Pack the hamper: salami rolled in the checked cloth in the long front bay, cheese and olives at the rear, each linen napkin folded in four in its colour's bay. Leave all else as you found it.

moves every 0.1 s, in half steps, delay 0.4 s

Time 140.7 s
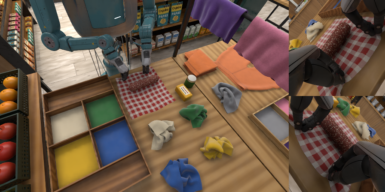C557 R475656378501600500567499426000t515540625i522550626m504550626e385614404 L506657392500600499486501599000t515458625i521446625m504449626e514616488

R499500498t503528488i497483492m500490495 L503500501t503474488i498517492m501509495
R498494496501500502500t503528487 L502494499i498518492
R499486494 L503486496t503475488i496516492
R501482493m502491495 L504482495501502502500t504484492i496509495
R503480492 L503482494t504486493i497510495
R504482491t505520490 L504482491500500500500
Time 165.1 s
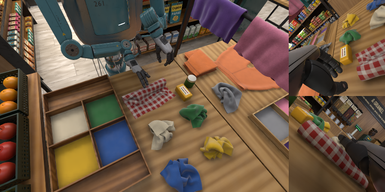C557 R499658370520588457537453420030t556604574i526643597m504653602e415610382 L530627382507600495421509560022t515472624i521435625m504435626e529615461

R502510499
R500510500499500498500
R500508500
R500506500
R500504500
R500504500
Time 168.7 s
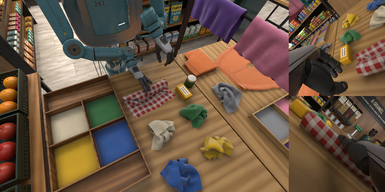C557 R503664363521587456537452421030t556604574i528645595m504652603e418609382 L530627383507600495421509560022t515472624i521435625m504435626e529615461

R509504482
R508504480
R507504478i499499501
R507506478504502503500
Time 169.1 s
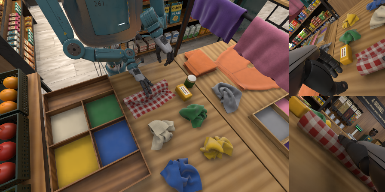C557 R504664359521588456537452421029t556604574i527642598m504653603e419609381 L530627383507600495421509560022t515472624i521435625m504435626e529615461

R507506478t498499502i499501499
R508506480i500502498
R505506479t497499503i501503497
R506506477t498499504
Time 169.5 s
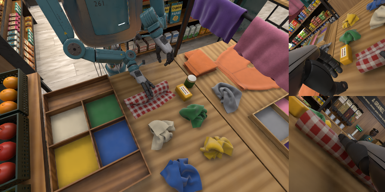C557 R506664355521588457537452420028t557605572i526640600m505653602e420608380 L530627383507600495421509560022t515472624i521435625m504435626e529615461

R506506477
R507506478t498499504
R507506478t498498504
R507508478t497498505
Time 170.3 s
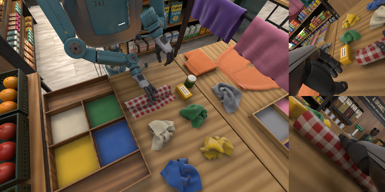C557 R510663348521588457536452420029t556605573i527643597m505653602e423606378 L530627383507600495421509560022t515472624i521435625m504435626e529615461

R505508479t497498504
R504508478t495499504
R504508478t500497503
R505508479t501498502
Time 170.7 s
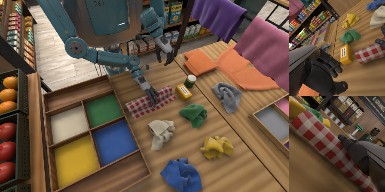C557 R512663344521588457536452420030t555604575i527643597m505654602e425604377 L530627383507600495421509560022t515472624i521435625m504435626e529615461

R505508479
R506506481
R506504481t501499501
R506504481t503499501
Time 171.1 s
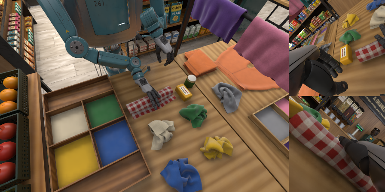C557 R514662340521588457536453420030t553604576i527643597m505654602e427603376 L530627383507600495421509560022t515472624i521435625m504435626e529615461

R505506479
R504506482t501500500
R502506486
R500506491t500500501
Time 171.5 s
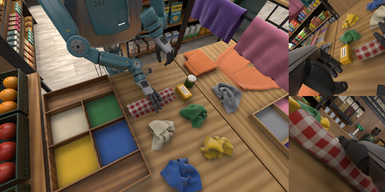C557 R515662336520588458537453420031t555603576i527643597m505654602e429602376 L530627383507600495421509560022t515472624i521435625m504435626e529615461

hold
Rt500499500
hold
Rt498500500
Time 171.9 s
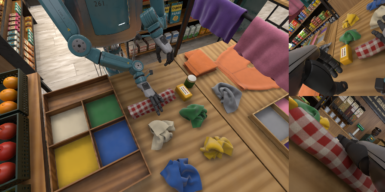C557 R517662333520588458537453420031t558603575i527643597m505654602e431601376 L530627383507600495421509560022t515472624i521435625m504435626e529615461

R500500500500500500500t499500501
R501494502t498501501
R499486503499500503500
R496478505t500501500
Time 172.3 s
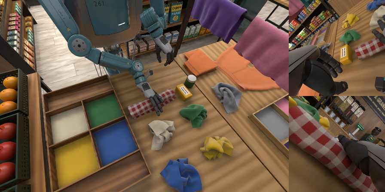C557 R516662333520588458536453419030t556603574i527643597m505654602e431601376 L530627382507600495421509560022t515472624i521435625m504435626e529615461

R493476508498498501500
R490482516t501500499
R488490524t496502500
R484494535
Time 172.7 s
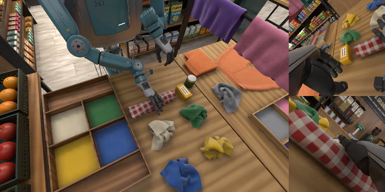C557 R516660334519589458537454419030t555604575i527643597m505654602e429601375 L530627382507600495421509560022t515472624i521435625m504435626e529615461

R483496541t498501500
R483498541t501500500
R483500541e485510506
R483506536t502499500
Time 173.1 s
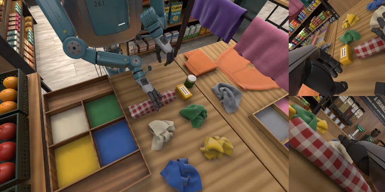C557 R513657339520588458538453420029t553605575i527643597m505654602e425603374 L530627382507600495421509560022t515472624i521435625m504435626e529615461

R485512532
R487516527
R491514518
R495510512
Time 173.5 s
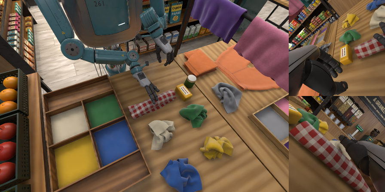C557 R509657347520588457538453420029t554605574i527643597m505654602e421605376 L530627382507600495421509560022t515472624i521435625m504435626e529615461

hold
hold
hold
R501502497
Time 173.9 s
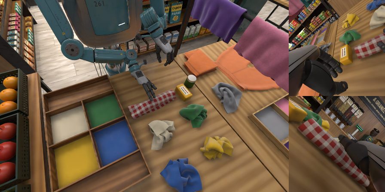C557 R507659352520588457538453420030t555604574i527643597m505654602e419607378 L530627382507600495421509560022t515472624i521435625m504435626e529615461

R503508494
R505512493
R507514492
R505514493
R502510495
R500506500
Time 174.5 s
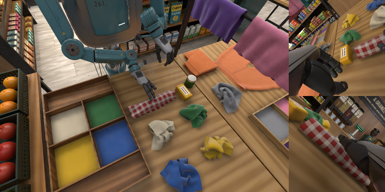C557 R508661351519588457538453420030t555604574i527643597m505654602e420607379 L530627382507600495421509560022t515472624i521435625m504435626e529615461

R500506500
R500506500
hold
R500504500i500498502
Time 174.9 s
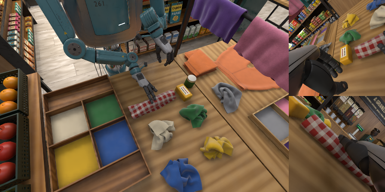C557 R509663350520588457538453420030t555604574i527644596m505654602e422607379 L530627382507600495421509560022t515472624i521435625m504435626e529615461

R500504500m500498502
R500504500i500497503
R501506497503502501500
R503506492i500497504
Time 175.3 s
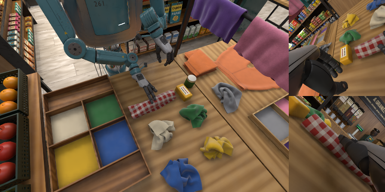C557 R509664350520588457537452420031t555604574i527645595m505655601e422607380 L530627382507600495421509560022t515472624i521435625m504435626e529615461

R504506487503500501500
R506506481m499497503
R506504481i499495506
R506506481
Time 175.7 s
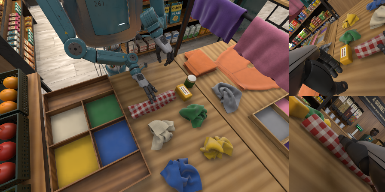C557 R509664350520588457537452420031t555604574i527645595m505654601e422607380 L530627383507600495421509560022t515472624i521435625m504435626e529615461

R504506482i499495506
R505506484i499495506
R505506484i499495506
R504504482i499494506m500500501
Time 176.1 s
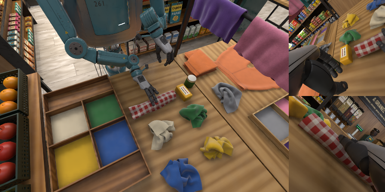C557 R511664346521588457537452420030t555604574i527645595m504653602e424606379 L530627383507600495421509560022t515472624i521435625m504435626e529615461

R506506481m500501499
R506506481i498495505
R504506482
R505506484
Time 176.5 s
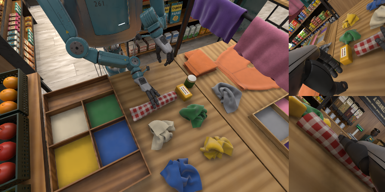C557 R513664342520588457537452420029t555604574i528644597m504652603e426605378 L530627383507600495421509560022t515472624i521435625m504435626e529615461

R504506482
R504506482
R506506481i498498503
R506506481
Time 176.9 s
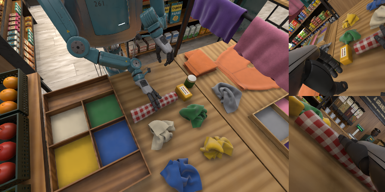C557 R514664339520588457537452420029t556604574i527642598m504653602e428604378 L530627383507600495421509560022t515472624i521435625m504435626e529615461

R504506482t500499502i499499501
R503506480i499499501
R505506479i500500499
R504508482t499499504i501503497
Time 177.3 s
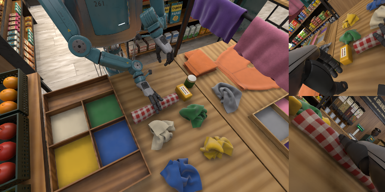C557 R516664335521588457537452420028t556605573i526641599m504653602e430602378 L530627383507600495421509560022t515472624i521435625m504435626e529615461

R502508486
R500506491t499498504i501502498
Rt498499504
R496508497t499498505
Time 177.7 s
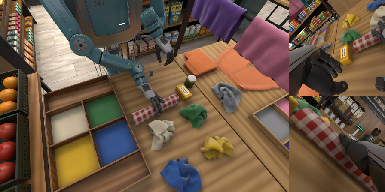C557 R517664332521588457537452420027t557605572i525641600m504653602e432601378 L530627383507600495421509560022t515472624i521435625m504435626e529615461

hold
Rt497498504
Rt498498504
hold
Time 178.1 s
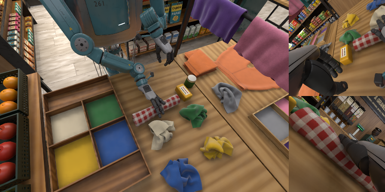C557 R518663331521588457537452420029t556604573i527643597m504653602e434600377 L530627383507600495421509560022t515472624i521435625m504435626e529615461

hold
R496494497t499498504
R494486497503500505500e488496481
R494472497503500505500e486490469
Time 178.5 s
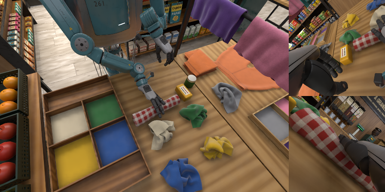C557 R518663331521588457537452420029t555604574i527643597m504653602e434600377 L530627383507600495421509560022t515472624i521435625m504435626e529615461

R496458497503500505500t501500500e485486467
R500452496508502507500t501501498e488480464
R503450492515502508500t501502497e492476463
R503450489518500509500e496470462
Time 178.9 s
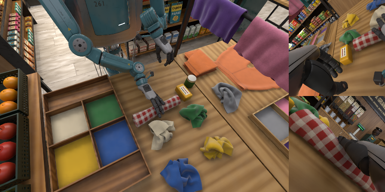C557 R517660330519589458537454419031t554602578i527643597m504653602e431599374 L530627382507600495421509560022t515472624i521435625m504435626e529615461

R504450487518500509500e500468466
R506454486521500509500t500500499e506470472
R505456484523500510500t499501500e510470477
R507458483524500512500t500501500e518464477
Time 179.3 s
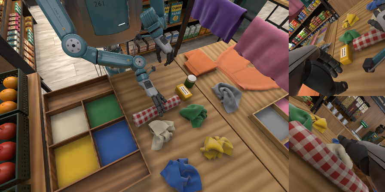C557 R517650329514593467539464415030t556604575i527643597m504653602e430595366 L530627382507600495421509560022t515472624i521435625m504435626e529615461

R509462482524500512500e522458477
R508472485521500509500e522460482
R506480490514500506500e518468486
R504490495508500503500t499500500
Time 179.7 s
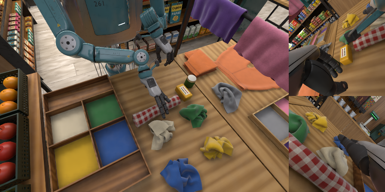C557 R518640326507598482541481411029t556604574i527643597m504653602e432588360 L530627382507600495421509560022t515472624i521435625m504435626e529615461

hold
hold
R499498498
Rt510492505i499495505m500498502
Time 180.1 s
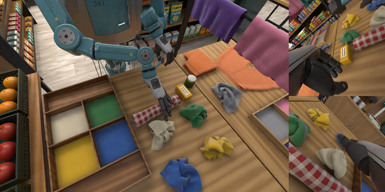C557 R519636325501600494542494409029t556604574i527643597m504653602e435581357 L530627382507600495421509560022t515472624i521435625m504435626e529615461

Rt523467521i497484515m500488511
Rt514438538i496475521m500476517
Rt479415544i496474518m500463518
Rt441415529m500466512
Rt450445511i499486506
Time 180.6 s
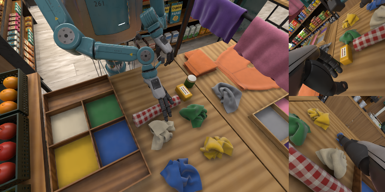C557 R519636324502600494542494409032t561599577i526640600m504651604e435581357 L530627382507600495421509560022t515472624i521435625m504435626e529615461

Rt466472499
hold
hold
Rt498498499
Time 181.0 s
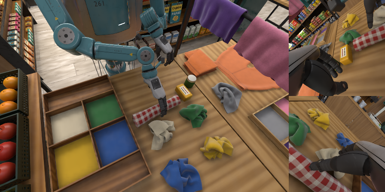C557 R519636324502600494542494409091t537505626i522612621m504611624e435581357 L530627382507600495421509560022t515472624i521435625m504435626e529615461

R501502502t499504501i500490502m500496500
R503508501503500501500t500511501i500489502m500490500
R504516500t500506501m500489500e512492501
R508524498505500502500t500504500m500495500e516486501
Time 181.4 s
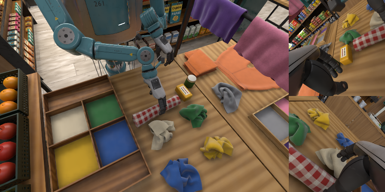C557 R519636324502600494542494409096t516488623i522606624m504606625e435581357 L530627382507600495421509560022t515472624i521435625m504435626e529615461

R509530500505500502500m500497500e521486505
R507532501505500502500t500500499e520490508
R504532498505502502500t500502499e517496511
R502532499t500504501i500497500m500498500
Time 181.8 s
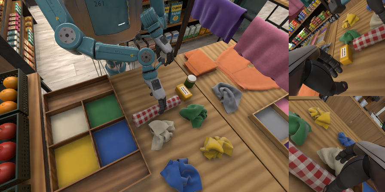C557 R520638324501600495542495409087t515495624i521596626m504597625e436580358 L530627382507600495421509560022t515472624i521435625m504435626e529615461

R500534500t500501500i499500500m500499500
R500534500t500501500
R500530500i500501500m500501500
R500524500
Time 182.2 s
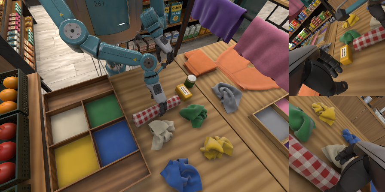C557 R521644324500600499542500409083t515497624i522595626m504595625e441578359 L530627383507600495421509560022t515472624i521435625m504435626e529615461

R500518500
hold
hold
R500500500
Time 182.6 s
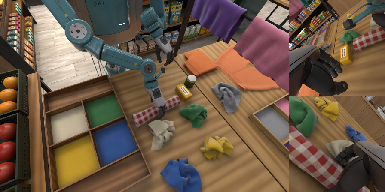C557 R521651324499600500541500409080t515499625i521595626m504594625e443580363 L530627382507600495421509560022t515472624i521435625m504435626e529615461

hold
Rt500503500i500497500m500496500
Rt500504500i500496500m500495500
Rt500504500i500496500m500495500
Rt500504500i500496500m500495500
Rt500504500i500496500m500495500
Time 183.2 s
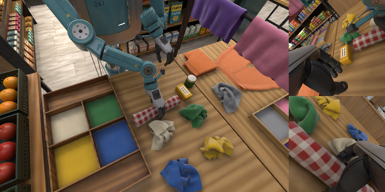C557 R521654324500600500541500409080t515500625i521594626m504594625e444581364 L530627382507600495421509560022t515472624i521435625m504435626e529615461

Rt500504500i500496500m500495500
Rt500504500i500496500m500495500
Rt500504500i500496500m500495500
Rt500504500i500496500m500495500
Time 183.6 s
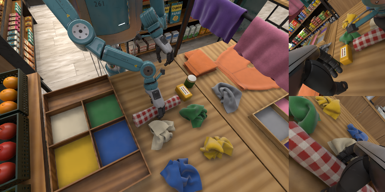C557 R521654324500600500541500409070t515504625i521590626m504589625e444581364 L530627382507600495421509560022t515472624i521435625m504435626e529615461

Rt500504500i500496500m500495500
Rt500504500i500495500m500495500
Rt500504500i500495500m500495500
Rt500504500i500495500m500495500
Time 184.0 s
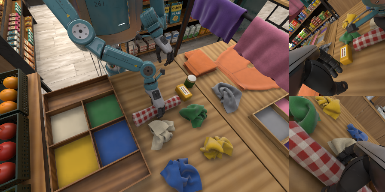C557 R521654324500600500541500409060t515509625i521585626m504583625e444581364 L530627382507600495421509560022t515472624i521435625m504435626e529615461

Rt500504500i500495500m500494500
Rt500504500i500494500m500494500
Ri500494500m500494500
Rt499500500i500494500m500493499
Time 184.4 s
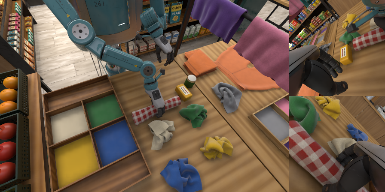C557 R521654324500600500541500409050t515514625i521579626m504578626e444581364 L530627382507600495421509560022t515472624i521435625m504435626e529615461

Ri500493500m500498499
Ri500492500
Rt500501499i500491499
Rt500506499i500493498m500497499
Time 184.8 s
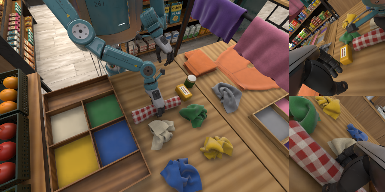C557 R521654324500600500541500409047t516513625i521575626m504575627e444581364 L530627382507600495421509560022t515472624i521435625m504435626e529615461

R500500500t501518498i500488496m500493498
R500496500t502528496i499483495m500491498
R500490500t502531495i499481495m500491498
R498486501500498500500i499481495
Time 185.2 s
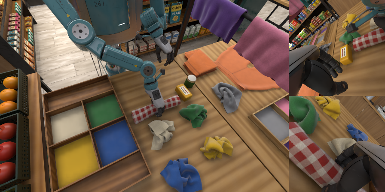C557 R521653324500600500541500409048t515509624i521571626m504573625e444581364 L530627382507600495421509560022t515472624i521435625m504435626e529615461

R500480500t502531494i499480494m501491497
R499478498
R500480500
R499482503
